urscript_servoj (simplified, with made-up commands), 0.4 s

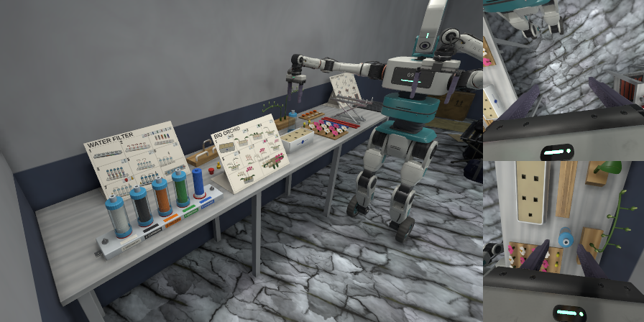R joints 98 74 -85 70 -92 103 -5, 443 -576 1044, 0 0 -100, 1 -100 0, 72. L joints 111 38 -74 99 112 -114 68, 405 170 1186, 0 0 -100, 0 100 0, 128. Torso joints 394. Base. Camera 1830 490 1516, -57 -67 -48, -75 66 -2
right: servoj([1.7138, 1.2930, -1.4783, 1.2205, -1.6121, 1.7985, -0.0813])
right: rq_move(112)
left: servoj([1.9296, 0.6547, -1.2971, 1.7244, 1.9592, -1.9936, 1.1943])
left: rq_move(0)
set_torso([0.394])
set_base([0.000, 0.000, 0.0000])

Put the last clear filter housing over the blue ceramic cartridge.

right: servoj([1.7133, 1.2903, -1.4788, 1.2169, -1.6124, 1.7986, -0.0824])
left: servoj([1.9288, 0.6536, -1.2978, 1.7216, 1.9583, -1.9938, 1.1924])
set_base([-0.014, 0.000, -0.0001])
